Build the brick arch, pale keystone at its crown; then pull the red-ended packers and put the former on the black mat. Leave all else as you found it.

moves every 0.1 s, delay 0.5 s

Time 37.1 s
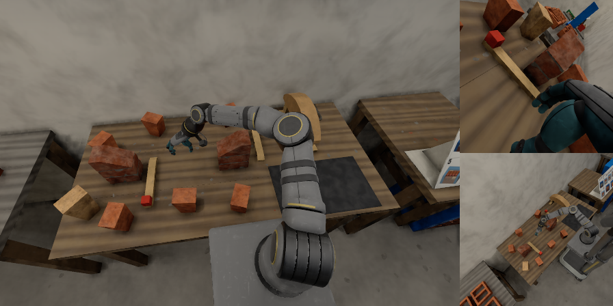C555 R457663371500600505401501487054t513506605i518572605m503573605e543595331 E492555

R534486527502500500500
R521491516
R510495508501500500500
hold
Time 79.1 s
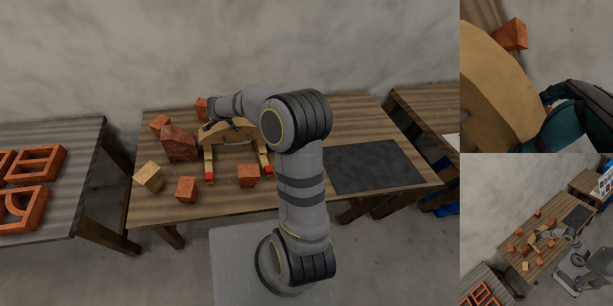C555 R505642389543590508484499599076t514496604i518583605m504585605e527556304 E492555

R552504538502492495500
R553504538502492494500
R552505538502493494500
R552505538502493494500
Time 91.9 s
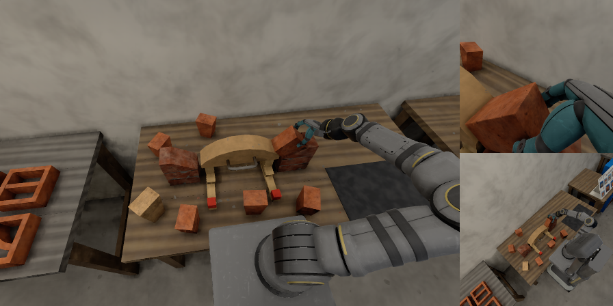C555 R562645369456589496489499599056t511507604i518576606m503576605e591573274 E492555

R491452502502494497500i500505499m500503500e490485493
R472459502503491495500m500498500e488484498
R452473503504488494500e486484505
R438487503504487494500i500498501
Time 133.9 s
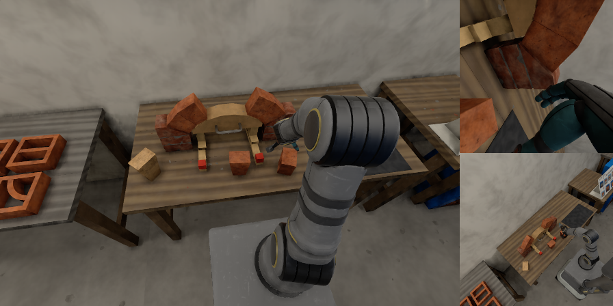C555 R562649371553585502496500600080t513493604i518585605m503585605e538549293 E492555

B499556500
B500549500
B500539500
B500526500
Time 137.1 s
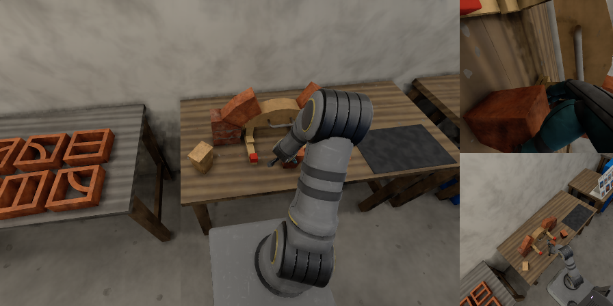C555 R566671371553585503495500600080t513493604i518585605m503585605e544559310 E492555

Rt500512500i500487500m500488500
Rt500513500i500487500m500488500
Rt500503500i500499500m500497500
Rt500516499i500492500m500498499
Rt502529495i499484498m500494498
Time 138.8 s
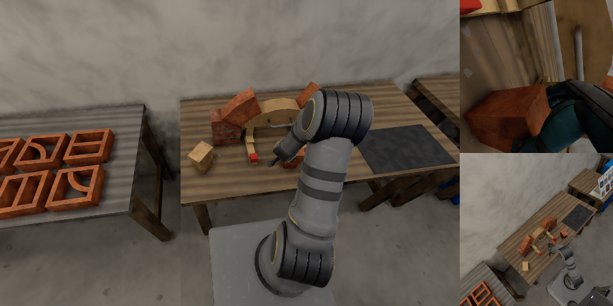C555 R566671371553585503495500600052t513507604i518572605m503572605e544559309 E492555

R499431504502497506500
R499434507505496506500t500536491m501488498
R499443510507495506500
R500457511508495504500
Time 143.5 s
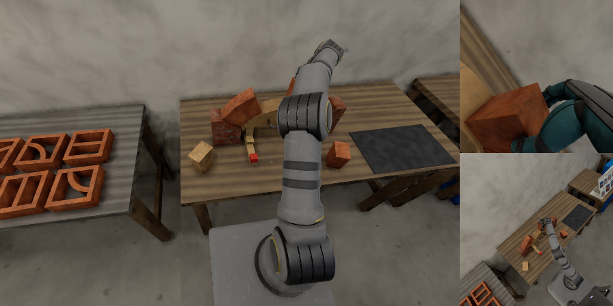C555 R571623416517598503485499599052t514507605i519571606m504572605e536569318 E492555

Rt500510500i499494500m500497500
Rt500499500i500501500m500501500
Rt501499500i501501500m500501500
R501500500t501498500i501501500m500501500
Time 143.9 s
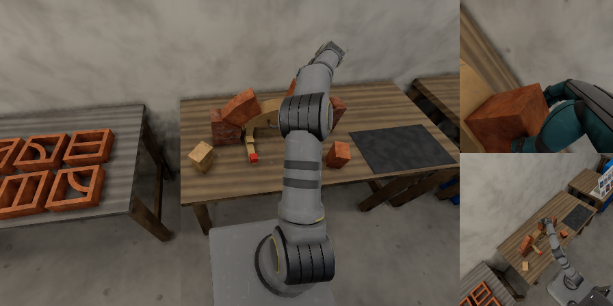C555 R572625416517599503485499599052t514507605i519572606m504572605e537569319 E492555

R500497500t501498500i500501500m500502500
R499485500500501500500t500494499i500505500m500505500
R499471499500502501500t499490500i499512500m500511500
R500460497502509503500t499488500m500513500
R505457493503516506500t499492500i499507499m500508500
R512472486505524509500i499500500m499502500
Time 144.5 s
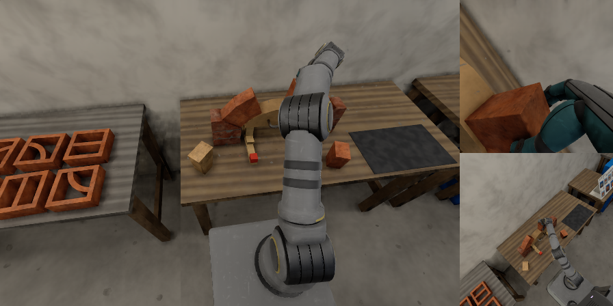C555 R572625416517599503485499599056t514505605i519574605m504574605e537569319 E492555

R519490479507529511500m499498500
R525508473508532511500t500501500
R528518469509533511500e485484482
R529524467509534511500
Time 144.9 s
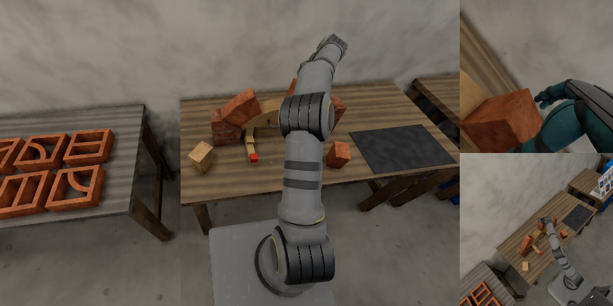C555 R572618416516599503488499599077t513495605i518586605m504584606e537568318 E492555

R530526467509534512500
R531527466509534511500
R531528466509533511500
R530529466510533510500
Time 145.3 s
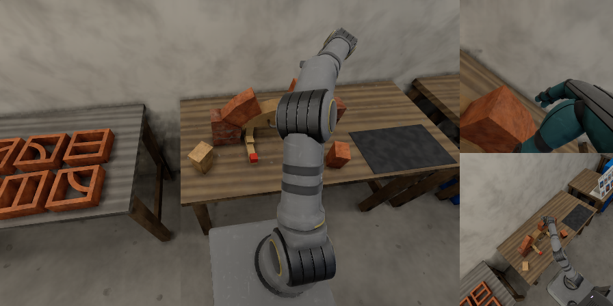C555 R577613409505600508523491597080t513493604i518585605m503586606e533560311 E492555

R529529466510533510500
R529529465511534509500
R529530465511534509500
R529530466512534508500
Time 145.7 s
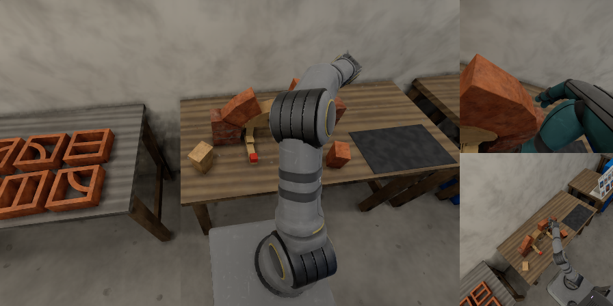C555 R587621399497598518559487580079t513493604i517585605m503585606e530557307 E492555

R529529466512533507500
R528529466512533507500
R528529466512533507500
R527531466512533507500
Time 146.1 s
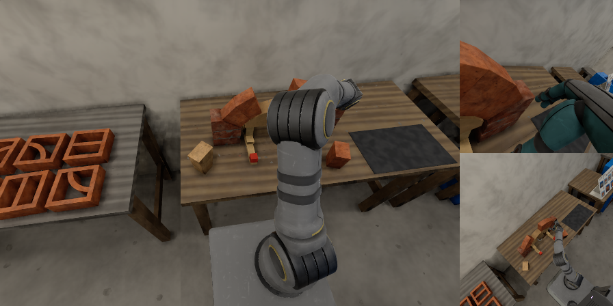C555 R596630388495595532585488551080t513493604i517585605m503585606e529557307 E492555

R526532468511531506500e514509512
R520532476509524505500e521507509
R513530484506516503500e524506507
R507522492e518504504
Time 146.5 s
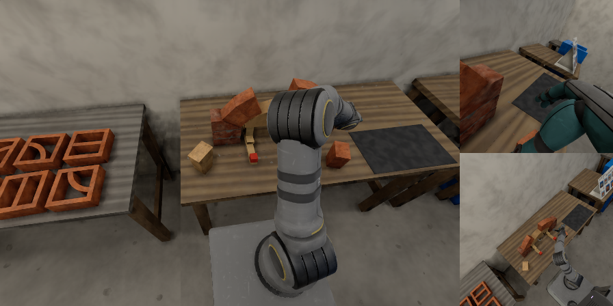C555 R605639379500590544598491519080t513493604i517585605m503585606e530558308 E492555

Re510502502
hold
hold
hold
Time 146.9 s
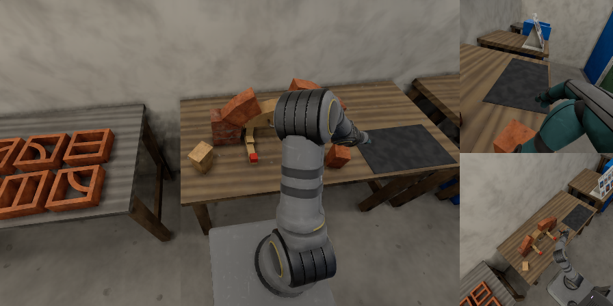C555 R614650369511583554598499481080t513493604i517585605m503585606e536561312 E492555

hold
hold
hold
R500500501
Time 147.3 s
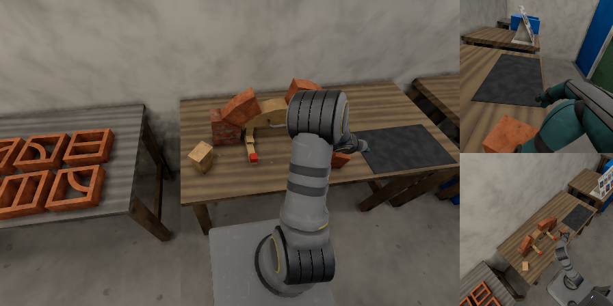C555 R615654367513582555597500477080t513493604i517585605m503585606e538562312 E492555

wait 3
R500511503
R501523506
R502534509
R502537510
R501536509500500501500
R501531508
R501521505
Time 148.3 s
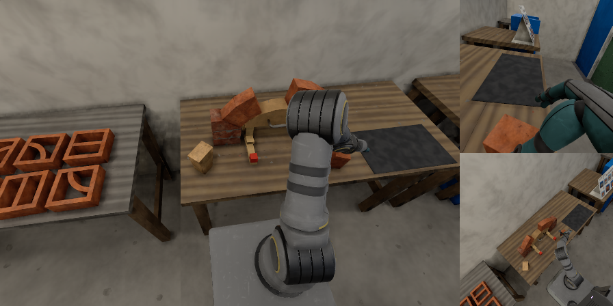C555 R615656368513582555597500477080t513493604i517585605m503585606e540563314 E492555

hold
hold
hold
hold
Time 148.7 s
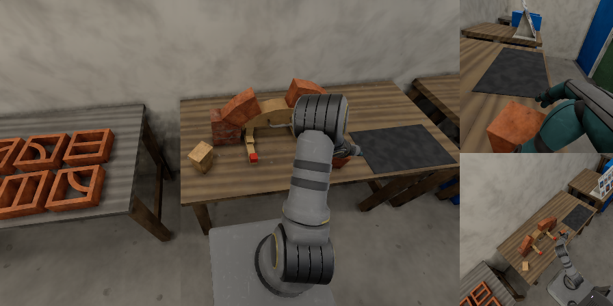C555 R616666370513583555597500477080t513493604i517585605m503585606e544569318 E492555

Rt500504501i500499500m500498500
Rt500510501i500494500m500492500
Rt500513500i500491500m500489500
Rm500489500
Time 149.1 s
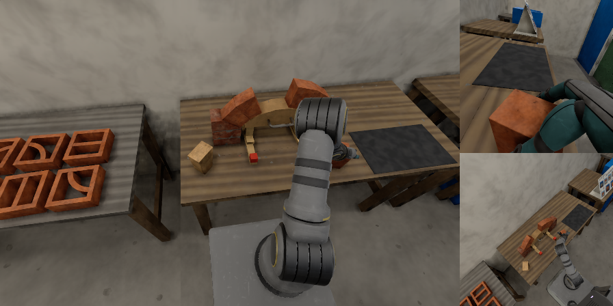C555 R616671372513583555597500477080t513493604i517585605m503585606e546572321 E492555

Rt500508499i500492499m500488500
Rt500501500i500491500m500488500
Rt500499500i500490500m500501500
Rt500509500i500499500m500499499
R498500501t501525497i500493499m500495498
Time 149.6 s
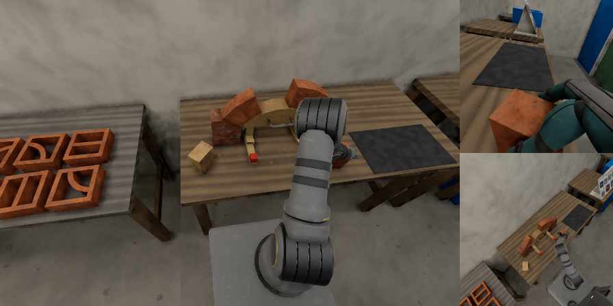C555 R616671372513583555597500477061t513504605i517577606m503577606e546572321 E492555

Rt502536493i500484498m501489498
Rt502536491i500479497m501487497
Rt503535491i500477497m501485497
Ri499477497
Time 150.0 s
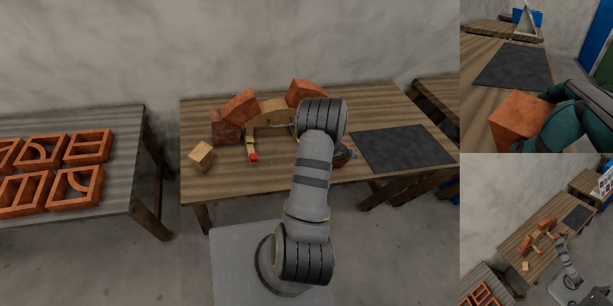C555 R616671372513583555597500477055t513504604i517571606m503571606e546572321 E492555

R500492501
R498479501500499500500
R490464504499493499500
R478453508498484499500
R465448512497476499500
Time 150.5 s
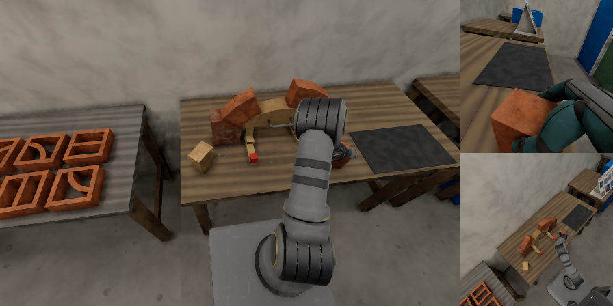C555 R616671372513583555597500477052t513509605i518573605m504573605e546572321 E492555

R457448515496470499500
R453448517495468499500
R452449518495467498500
R452450519495466498500
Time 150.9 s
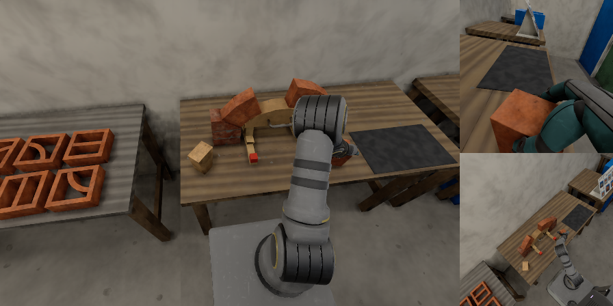C555 R614665372511583555598500481052t512509605i517573605m503573605e544569318 E492555

R451450519496466498500
R452450520496466498500
R451449520496466498500
R451449520496466497500
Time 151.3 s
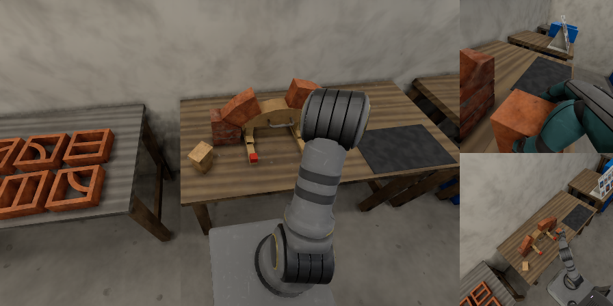C555 R600649377494585552599499513052t512509605i517573605m504573605e541557306 E492555

R450449520496466497500
R450449520497466497500
R450449520497466497500
R450449521498465496500
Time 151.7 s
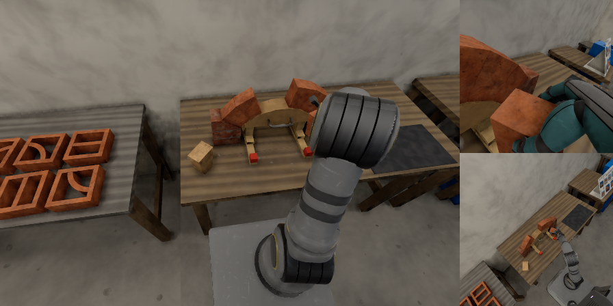C555 R582632384477589540585498553052t512509605i517573605m504573605e541548292 E492555

R449449521498465496500
R450453523498465496500t505535491m500485498
R451458525498465496500
R456474531498466496500
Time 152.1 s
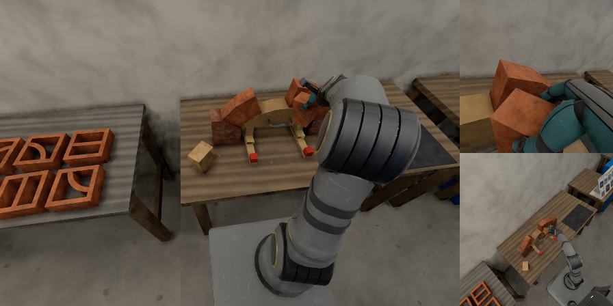C555 R567619389468591528563499577052t512509605i517573605m504573605e541547288 E492555

R466496537499468496500
R477520538499473497500
R486539535500479498500
R491546526500486499500
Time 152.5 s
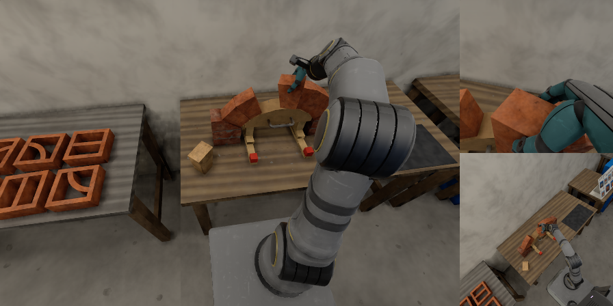C555 R549602397465593510524499597052t514508605i517573605m503573606e541548291 E492555

R494543515
R496531506t501535490m500486497
R497517501
hold
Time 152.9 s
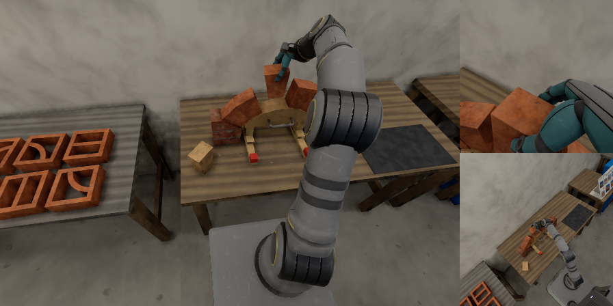C555 R539605408468595497492501600052t515508605i517573605m503573606e543557307 E492555

hold
hold
hold
hold
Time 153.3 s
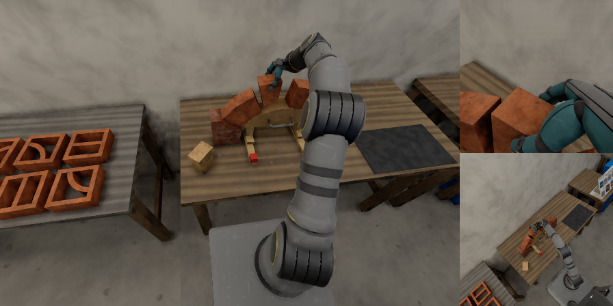C555 R537618412469595495485501599052t514508605i517573605m503573606e545562312 E492555

hold
R501497499
R501496499
hold
hold
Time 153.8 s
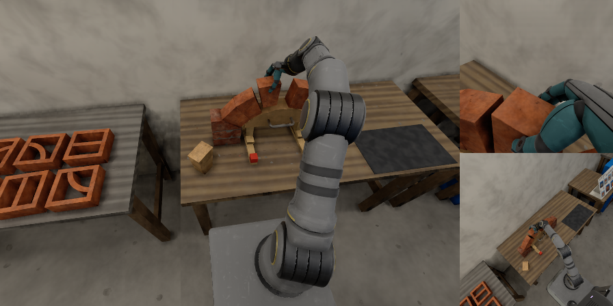C555 R537619412469595495486501599052t514508604i517573605m503573606e545562312 E492555

hold
R499500498501499497500
R496502497502498493500
R493506496503498491500t501535491i501477497
R492508496503498490500
R493509497
R493510498501499496500
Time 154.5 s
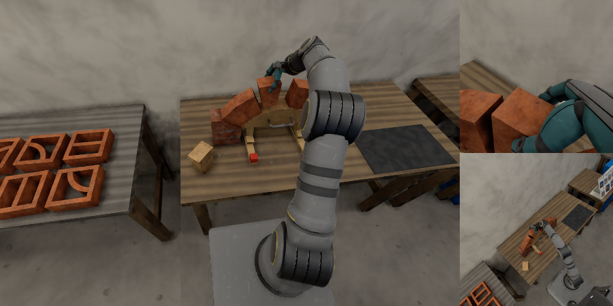C555 R537618411470595495486501599052t514508604i517573605m503573606e544562312 E492555

R495508499
R496507499
hold
hold
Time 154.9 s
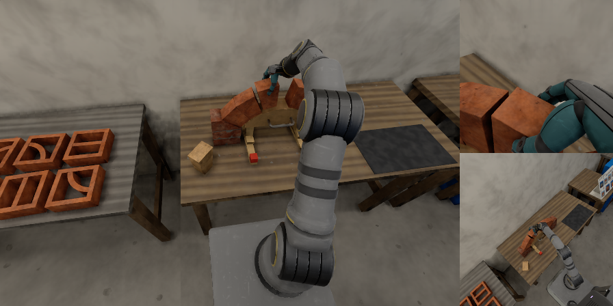C555 R535622410479598497483499599052t513508604i518572605m503573606e542560310 E492555

hold
R499502499t502527495i500483498m500489498
Rt500509500i500494500m500496500
Rt500499500i500501500m500501500
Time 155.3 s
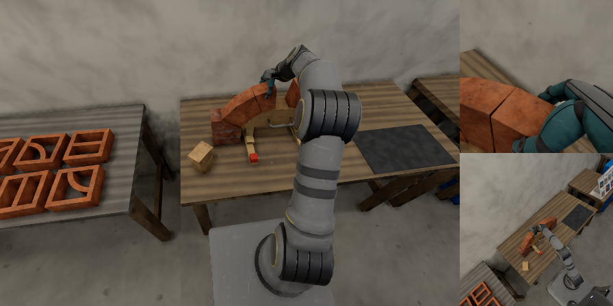C555 R534625410480598498483499599052t512508604i518572605m503573606e541560311 E492555

Rt500499500i500501500m500501500
R499501499t500499500i500502500m500502500
R500498499t500498500i500502500m500502500
R501485499t500494499i500505500m500505500
R502471499501499499500t501489499i500511499m500511499
R496459495503495496500t501488499i500511499m500514499
R487458489505491492500t501492500i500505500m500508499
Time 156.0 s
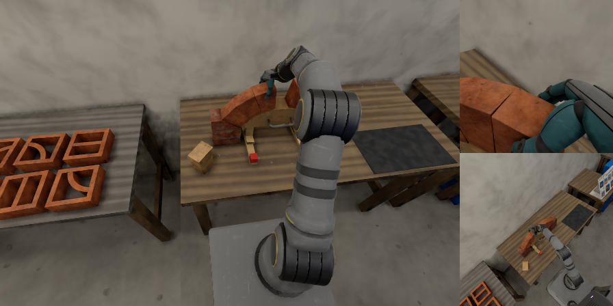C555 R534625410480598498483499599056t512506604i518575605m503575606e541560311 E492555

R471475478507487488500i500502500m500502500
R457496468508484486500i500498501m501497500
R448514462509483485500
R445524459509483485500
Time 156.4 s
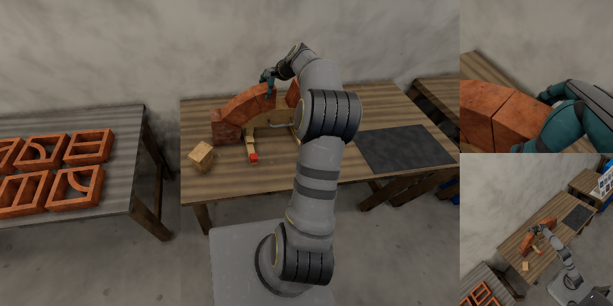C555 R534621410480598498483499598067t512501604i518580605m503580606e541560310 E492555

R445528458509483485500m500499500
R445529458509483485500
R446530458509483485500
R446530459509483485500
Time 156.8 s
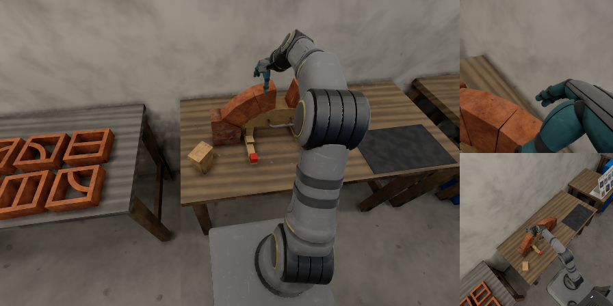C555 R524613403493600504468494594081t513493604i518587605m503587605e536552299 E492555

R450528462508484486500
R454525466507485488500
R458524468506487489500
R460523470506487490500
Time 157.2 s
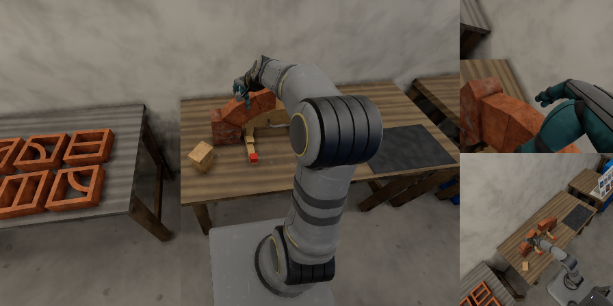C555 R507622390509598515449491586080t513493604i518585605m504586605e532547290 E492555

R460522470506488490500
R459522470507487489500
R456524467508486488500
R459526469508487489500
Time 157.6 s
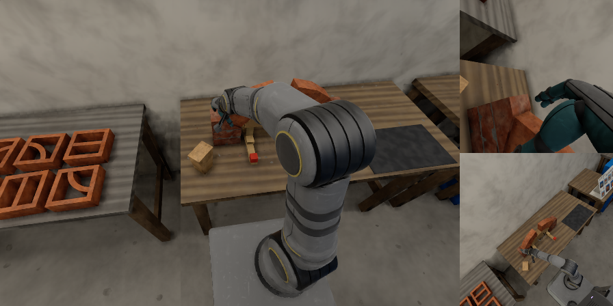C555 R493630379519595526436493576080t513493604i518585605m504586605e527547286 E492555

R470527477506490492500
R483524487
R493516495
R498508498
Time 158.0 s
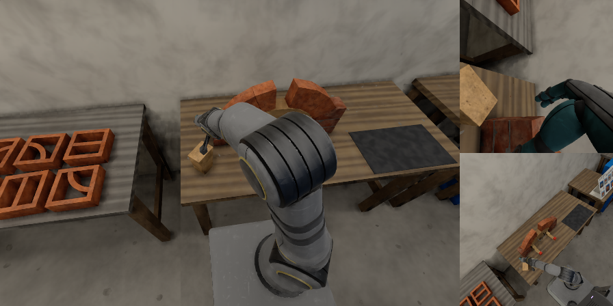C555 R480638370526590535425496566080t513493604i518585605m504586605e515548281 E492555

hold
hold
hold
hold
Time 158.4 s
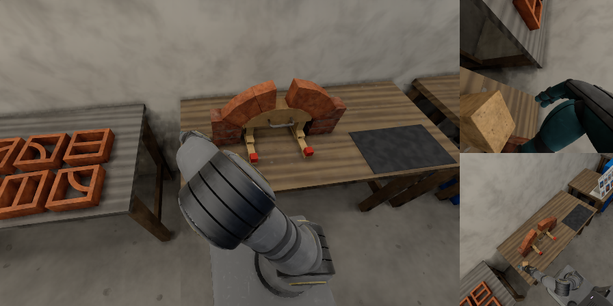C555 R470647362530584545417500556080t513493604i518585605m504586605e499556272 E492555

hold
R501500501
R501500502
hold
hold
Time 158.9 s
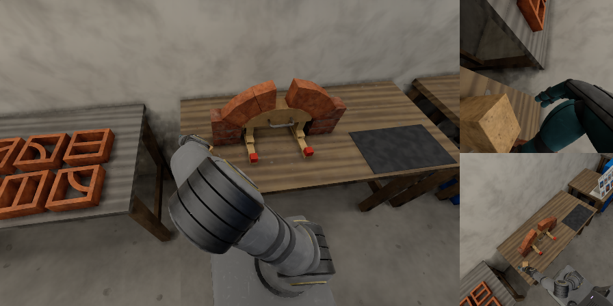C555 R469648361530584545417500556080t513493604i518585605m504586605e498556272 E492555

hold
R503511503
R504522506501500500500
R506533508
R507537509
R507536508
R506531507500500500500
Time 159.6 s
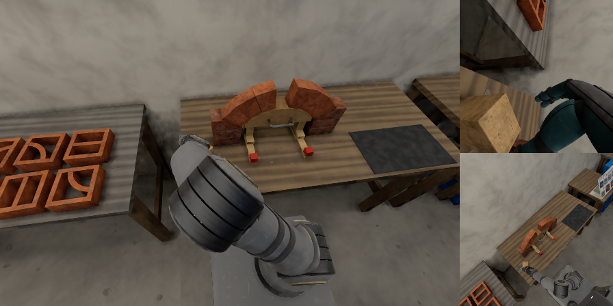C555 R469649362530584545417500556080t513493604i518585605m504586605e497556273 E492555

R504521504
hold
R502504501
hold
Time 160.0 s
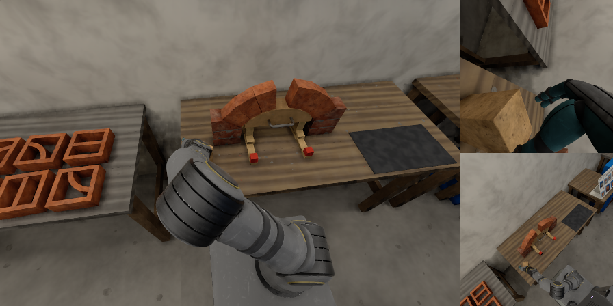C555 R471659364530584546417500556080t513493604i518585605m504586605e490564276 E492555

hold
hold
Rt500508501i500496500m500494500
Rt500513501i500490500m500488500
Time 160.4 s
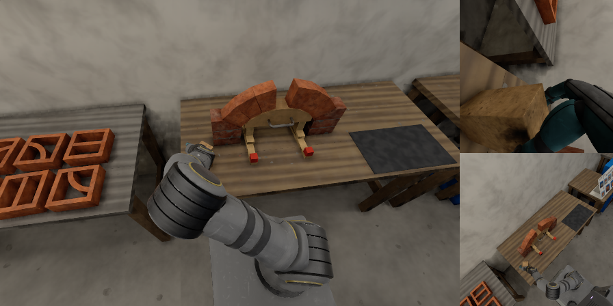C555 R472665365531584545417500556080t513493604i518585605m504586605e487567278 E492555

Rt500513500i500489499m500488500
Rt500510499i500490499m500488500
Rt500510500i500490500m500488500
Rt500501500i500494500m500497500
Rt500515499i500492500m500497499
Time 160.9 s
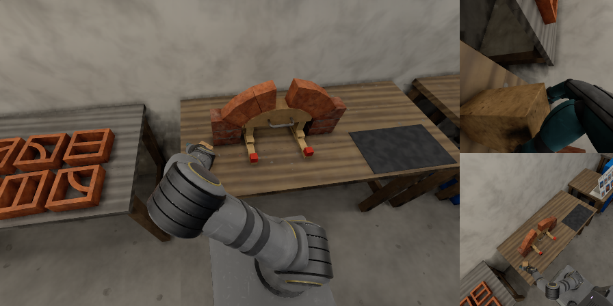C555 R472666365531584545417500556074t513496605i518582606m504583605e487568278 E492555

Rt501529496i500485499m500494499
Rt503539491i499479497m500489498
Rt503537491i499478496
Ri499477496m500488498
